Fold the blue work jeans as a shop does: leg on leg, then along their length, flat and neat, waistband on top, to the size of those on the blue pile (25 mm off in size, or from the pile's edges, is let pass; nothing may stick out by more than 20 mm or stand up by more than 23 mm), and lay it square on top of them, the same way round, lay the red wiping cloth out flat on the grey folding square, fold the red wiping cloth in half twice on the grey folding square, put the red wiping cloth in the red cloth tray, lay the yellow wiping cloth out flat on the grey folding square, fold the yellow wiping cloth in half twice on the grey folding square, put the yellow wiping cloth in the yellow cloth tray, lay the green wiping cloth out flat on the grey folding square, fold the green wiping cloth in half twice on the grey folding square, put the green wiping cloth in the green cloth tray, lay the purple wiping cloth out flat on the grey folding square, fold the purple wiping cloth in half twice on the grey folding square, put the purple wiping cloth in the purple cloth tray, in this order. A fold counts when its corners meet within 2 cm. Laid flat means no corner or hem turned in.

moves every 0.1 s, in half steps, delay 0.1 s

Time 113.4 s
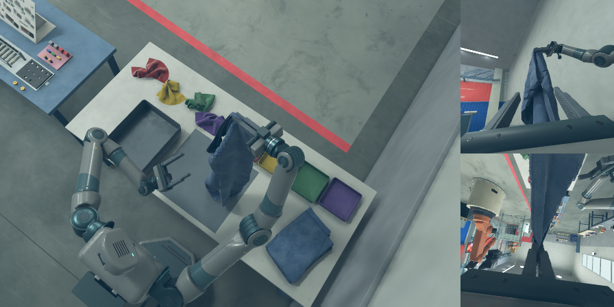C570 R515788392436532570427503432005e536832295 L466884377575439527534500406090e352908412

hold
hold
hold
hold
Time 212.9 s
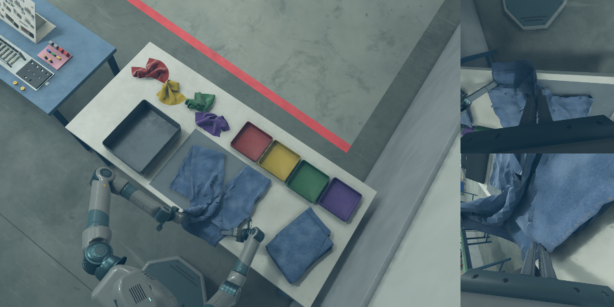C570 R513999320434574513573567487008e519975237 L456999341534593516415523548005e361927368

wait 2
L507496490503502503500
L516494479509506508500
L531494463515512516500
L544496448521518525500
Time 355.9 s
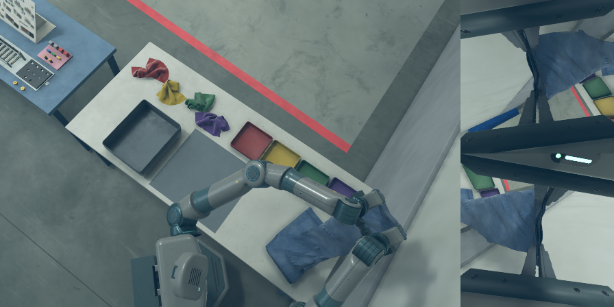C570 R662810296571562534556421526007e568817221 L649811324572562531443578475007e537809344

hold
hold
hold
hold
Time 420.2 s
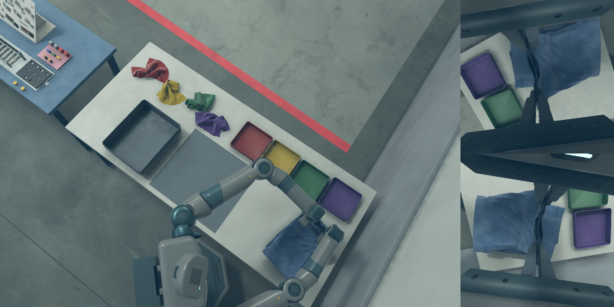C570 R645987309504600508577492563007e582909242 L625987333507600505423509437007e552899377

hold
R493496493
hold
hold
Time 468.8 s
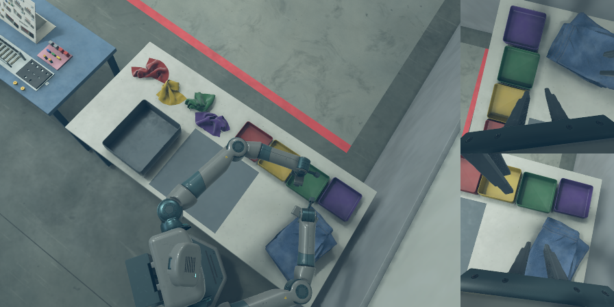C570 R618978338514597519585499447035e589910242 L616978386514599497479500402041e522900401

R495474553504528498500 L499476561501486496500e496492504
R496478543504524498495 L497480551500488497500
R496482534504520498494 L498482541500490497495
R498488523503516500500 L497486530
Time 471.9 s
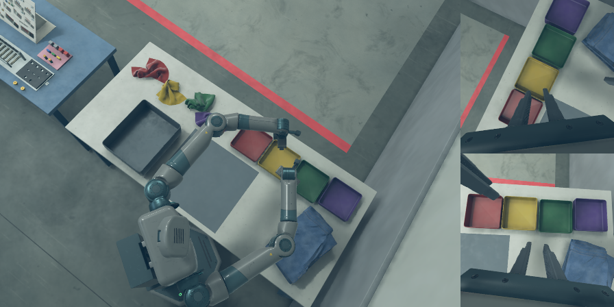C570 R597973390517596520576500435032e574907289 L592973440517599500499500400032e497898432

B495556525
B495558526
B495561527
B494564528
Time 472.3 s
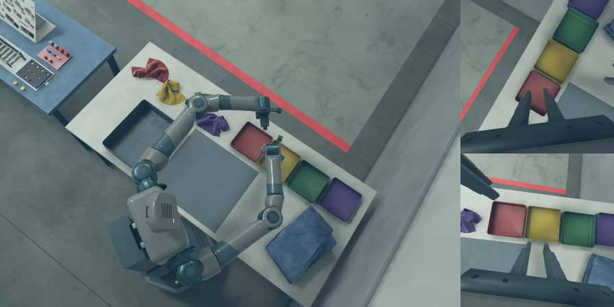C570 R577973422516597521580500440032e561907319 L568973471517598501506500400032e474898456

B493567529
B493568530
B494569531
B493570532
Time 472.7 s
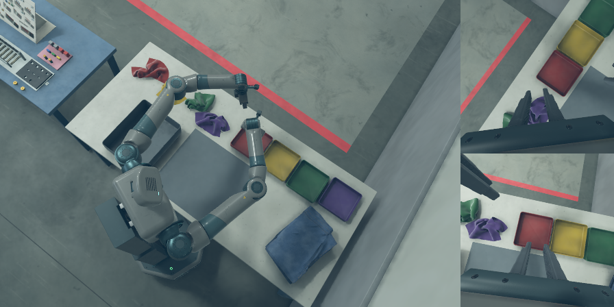C570 R551973457514597522585500447032e544907352 L537973506517598502514500401032e446898482

R501498496 B493571532
B493571531
B493571531
B493570531
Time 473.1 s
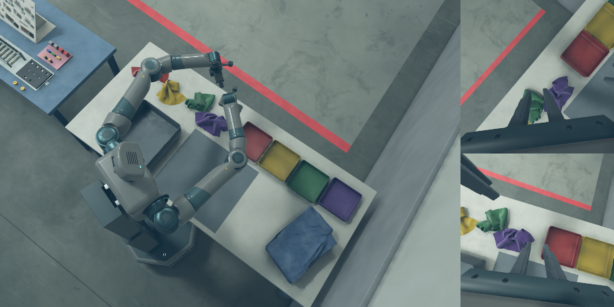C570 R519973493512597523590500456032e523907387 L501973539517598504523500403032e413898507

B494569531
B494567530
B494566529
B494564528
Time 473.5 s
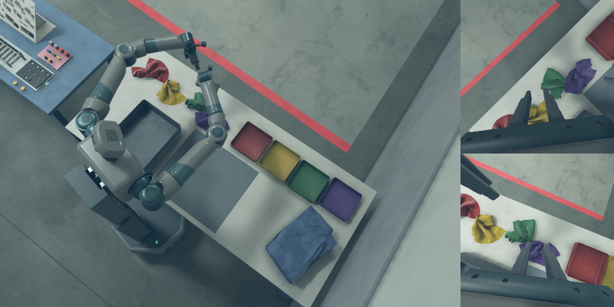C570 R486973524510597524593500464032e498907419 L464973569517598505532500405032e378898529

B494561527
B494557526
B495554524
B496551523
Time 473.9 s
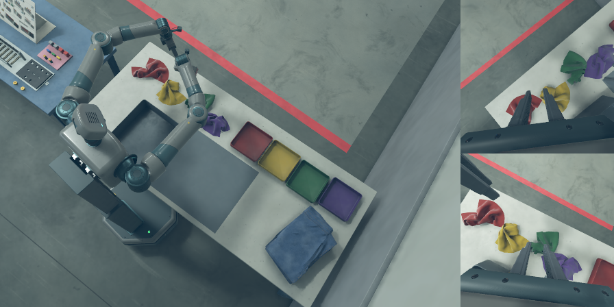C570 R454973548508597525596500471032e475907446 L429973592516598506539500408032e346898545

B496548521
B496543519
B497539517
B497534516
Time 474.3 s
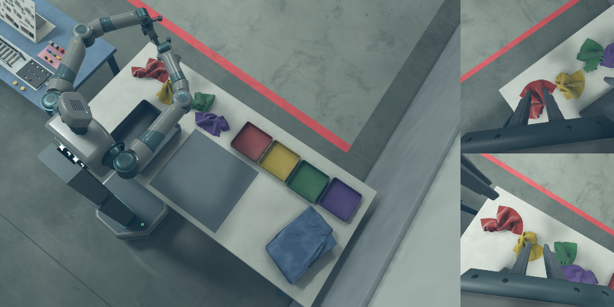C570 R429973566506597525597500477032e455907465 L401973607516598507545499411032e320898557

B497530513
B498524511
B499519508
B499514506
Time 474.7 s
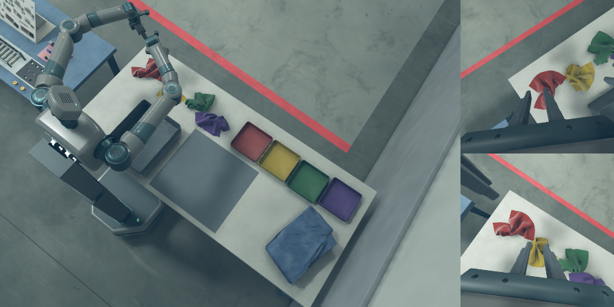C570 R413973575505597526598500480032e441907477 L383973616516598508548500412032e303898563

B499509504
hold
hold
hold
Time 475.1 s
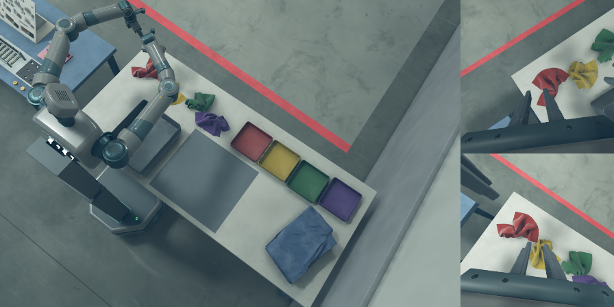C570 R409973578505597526598500481032e437907481 L379973618515598508549500413032e298898565

hold
hold
hold
R500500497 L498500496
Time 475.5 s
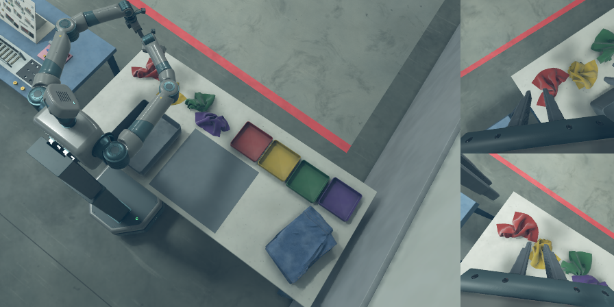C570 R409973578505597526598500481032e437907481 L379973618515598508549500413032e298898565

R501508496e494512503 L501506496e513514498
R503520494e494526503 L503518494e513526498
R503534494e493540505 L503532494e513542498
R501546496e492552503 L501546496e513554501
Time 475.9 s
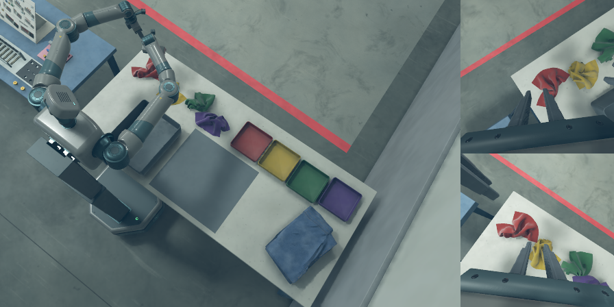C570 R409975578505596526598500481032e437908481 L379975618515598508549500413032e298899565

R500560497e492562503 L500560497e513564498
R498566496e492568503 L500568497e513568498
R500564497e492566503 L500564497e513568498
R501560496e492562503 L501558496e511564499
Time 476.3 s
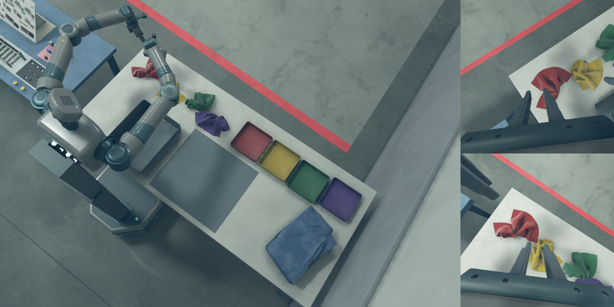C570 R409985578505597526598500481032e436916481 L379985618515598508549500413032e298907565

R501552496e494556503 L500552494e511560499
R500554494e493558505 L500552494e511560499
R498554496e493560505 L498554496e511562499
R500560497e492566503 L500558497e513566498
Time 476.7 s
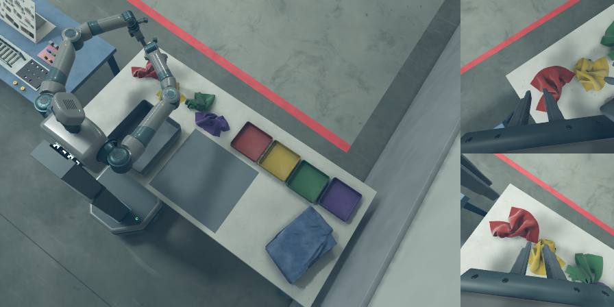C570 R409994578505597526598500481032e437925481 L379994618515598508549500413032e298917565

R500554497e492560503 L500554497e511562499
R500552497e492558503 L500550497e513558498
R500548497e493552505 L500546497e511554499
R500550494e493556505 L500548497e511558499
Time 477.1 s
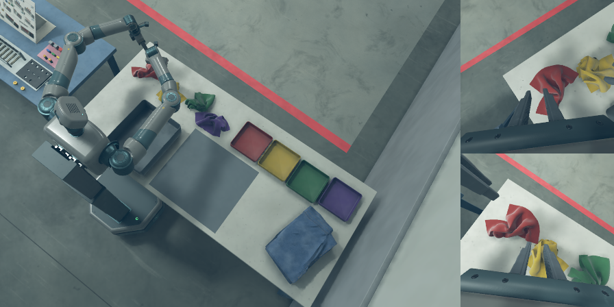C570 R409999578505597526598500481032e436934481 L379999618515598508549500413032e298926565

R501554496e493560505 L500554497e511562499
R501556496e494562503 L500556497e511564499
R500558497e493564505 L501558496e511566499
R500560497e493566505 L501560496e511568499
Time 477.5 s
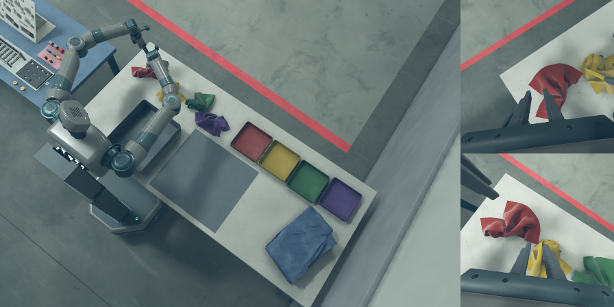C570 R409999578505597526598500481032e436943481 L379999618515598508549500413032e298934565

R500558497e493566505 L500558494e510568498
R500552497e494562503 L498552496e510564498
R500540497e494552503 L500540497e510554498
R500526497 L500526497
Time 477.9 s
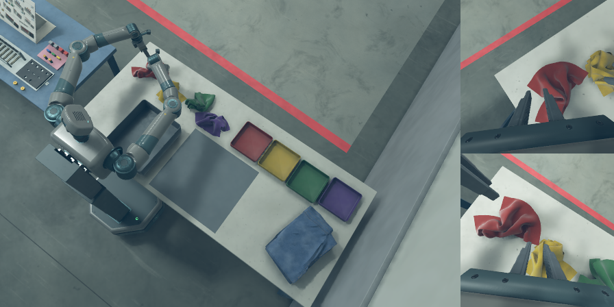C570 R409999578505597526598500481032e436953481 L379999618515598508549500413032e298944565

hold
hold
hold
L501510499
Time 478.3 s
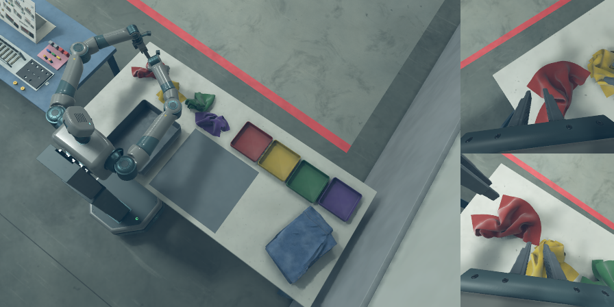C570 R409999578505596526598500481032e436956481 L379999618515598508549500413032e298948565

L502522504
L505540510
L506556514500498500500
L508566518
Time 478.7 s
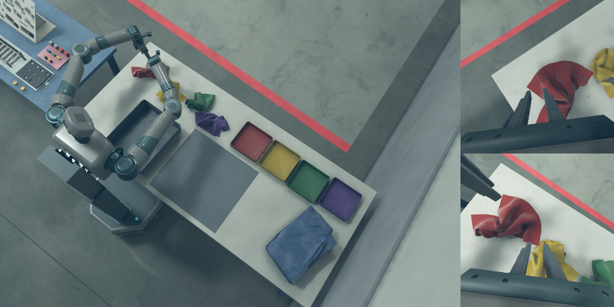C570 R409999578505597526598500481032e436957481 L379999619515599508549500413032e299949565

L508572518
L506566517503498500500
L503558511
L502544507
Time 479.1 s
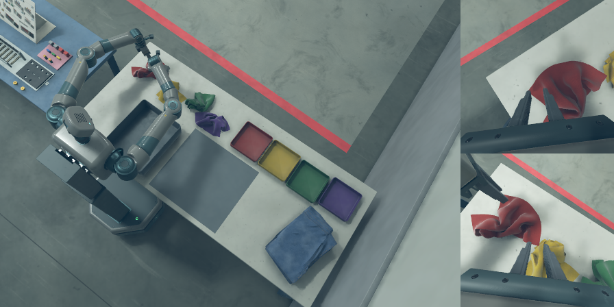C570 R409999578505597526598500481032e436957481 L381999622515599508550499413032e304956563

L499534501
L499524499
L500518497
R501498496 L500514497
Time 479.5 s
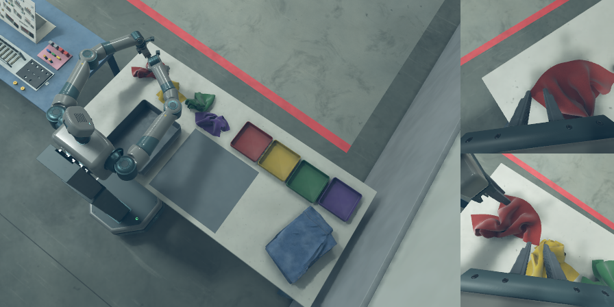C570 R409999578505597526598500481032e436957481 L381999623515598509550500413032e306960562

L500510497
hold
hold
hold
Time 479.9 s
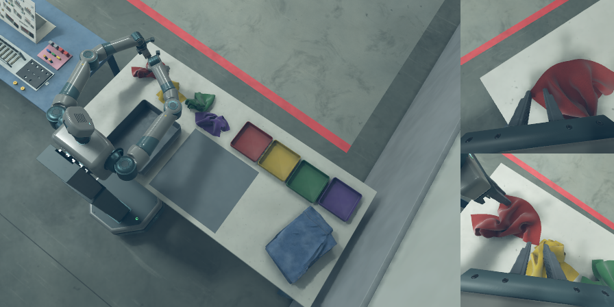C570 R409999578505596526598500481032e436957481 L381999623515598509550500413032e307961562

hold
L500502497500500500494
hold
hold
hold
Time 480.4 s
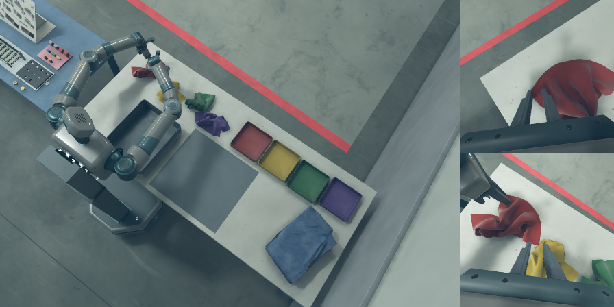C570 R409999578505596526598500481032e436957481 L381999623515598509550500413026e307961562

R500498497 L500502494500500500493
hold
hold
hold
L500502497500500500494
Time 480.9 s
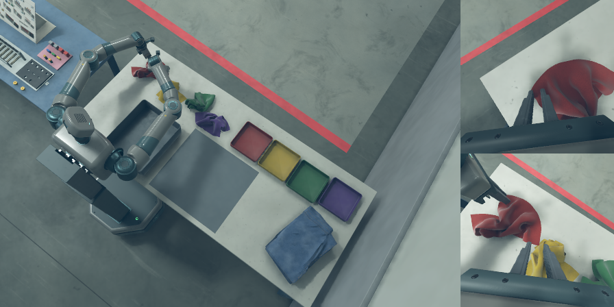C570 R409999578505596526598500481032e436957481 L381999623515598509550500413019e307961562

hold
hold
hold
hold
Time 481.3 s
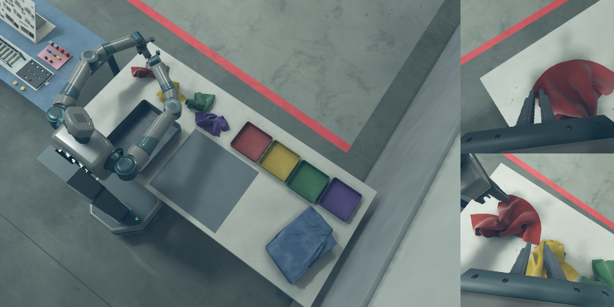C570 R409999578505596526598500481032e436957481 L381999623515598509550500413013e307961562

L498502496501500501496
hold
L498502496500500500497
hold
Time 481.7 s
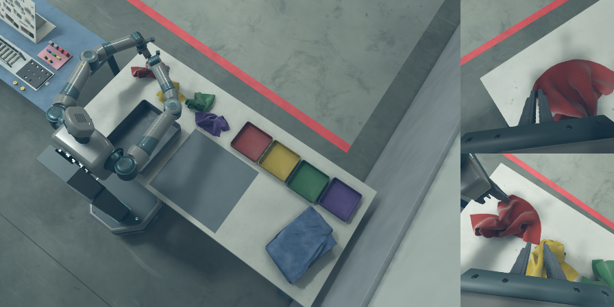C570 R409999578505596526598500481032e436957481 L381999623515598509550500413002e307961562

hold
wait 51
L498496496
L496490496
L493484496
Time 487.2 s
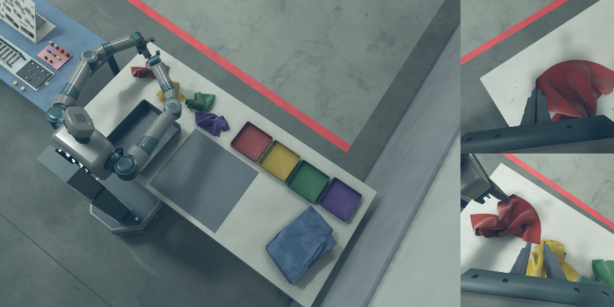C570 R409999578505596526598500481032e436957481 L381999623515598509550500413002e307961562

L491478498e500486503
L486480498
L480484498
L470490500
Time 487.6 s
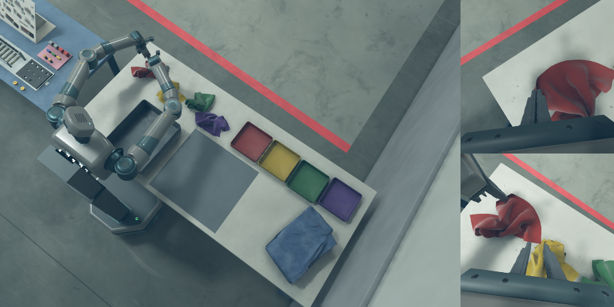C570 R409999578505597526598500481032e436957481 L380999623515598509550500413002e305959563

L459490503
L451492504
L448492504
L449492502
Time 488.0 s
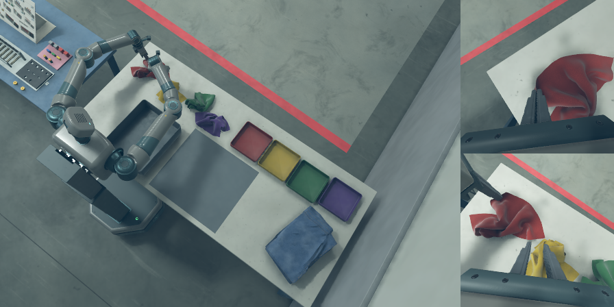C570 R409999578505597526598500481032e437957481 L374999624515598509550500413002e300958564

L455494502
L463494502
L472496501
L483496501
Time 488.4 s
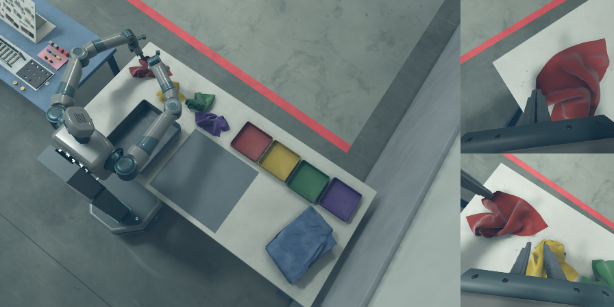C570 R409999578505596526598500481032e437957481 L367999625515598509550500413002e292958565

hold
hold
L498496496
hold
